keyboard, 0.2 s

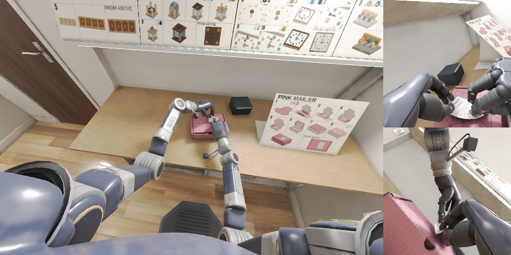R 125 599 462, -1 56 83, -29 -79 54, 0, tips 14 45 123, 24 49 124, 4 50 124, -10 43 56, -22 42 51. L 115 586 523, 48 88 3, -69 40 -60, 3, tips 15 -38 125, 24 -55 126, 6 -56 125, -10 -40 66, -21 -39 60. Base. Camera 1472, 0 81 59, 100 0 0

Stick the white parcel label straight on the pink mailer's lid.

L> d3 f20 s1
